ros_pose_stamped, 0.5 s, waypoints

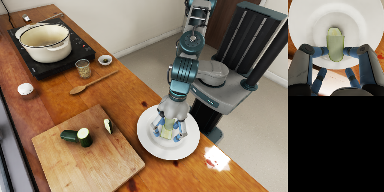R 516 98 78, 16 11 -98, 18 97 14, 70, tips 0 -38 157, 37 0 158, 0 51 158, -51 0 158. Camera 820 282 646, -44 -49 -75, -77 64 4
pose: {position: {x: 0.5157, y: 0.0977, z: 0.0779}, orientation: {x: 0.095, y: 0.991, z: 0.061, w: 0.076}}
gripper: {position: 0.0702}
thumb: {thumb_x: 0.0000, thumb_y: -0.0379, thumb_z: 0.1575}
index: {index_x: 0.0368, index_y: 0.0000, index_z: 0.1582}
middle: {middle_x: 0.0000, middle_y: 0.0513, middle_z: 0.1576}
ring: {ring_x: -0.0514, ring_y: 0.0000, ring_z: 0.1576}

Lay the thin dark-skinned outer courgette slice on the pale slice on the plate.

pose: {position: {x: 0.5143, y: 0.0955, z: 0.0431}, orientation: {x: 0.095, y: 0.991, z: 0.061, w: 0.076}}
gripper: {position: 0.0679}
thumb: {thumb_x: 0.0000, thumb_y: -0.0364, thumb_z: 0.1567}
index: {index_x: 0.0344, index_y: 0.0000, index_z: 0.1575}
middle: {middle_x: 0.0000, middle_y: 0.0510, middle_z: 0.1576}
